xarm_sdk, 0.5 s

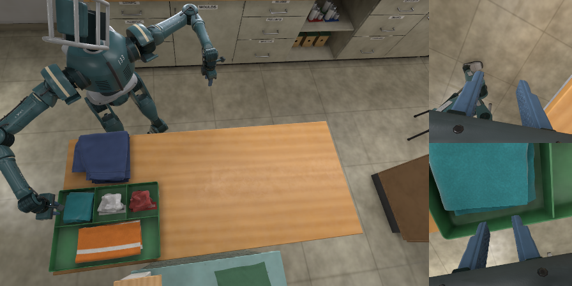R 402 -576 85, -1 0 -100, 84 -54 -1, 30. L 307 447 175, 1 0 -100, 94 -34 1, 44. Base. Camera 940 -160 1323, -25 30 -92, 64 76 8
right.set_servo_cartesian([402.5, -575.6, 85.2, -179.6, 0.2, 57.1])
right.set_gripper_position(235)
left.set_servo_cartesian([306.8, 447.4, 175.5, 179.7, 0.0, 70.4])
left.set_gripper_position(341)
base.move(0.0, 0.0, 0.0)

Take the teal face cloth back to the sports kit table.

right.set_servo_cartesian([433.2, -561.5, 86.6, -181.3, -0.1, 56.8])
right.set_gripper_position(212)
left.set_servo_cartesian([306.8, 447.5, 175.4, 179.7, 0.0, 70.4])
base.move(0.0, 0.1, 0.0)
